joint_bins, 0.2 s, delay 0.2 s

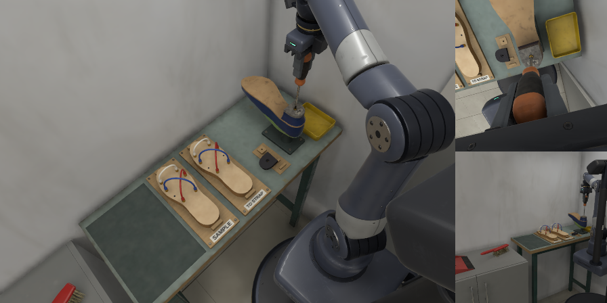R joints 29 11 65 1 104 -27, 387 -180 327, 2 0 -100, -3 -100 0, 29. Torso joints 427. Base. Camera 56 363 884, 43 -35 -83, -70 -71 -7

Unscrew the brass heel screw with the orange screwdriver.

127 127 129 127 128 89 0 128 128 128 128
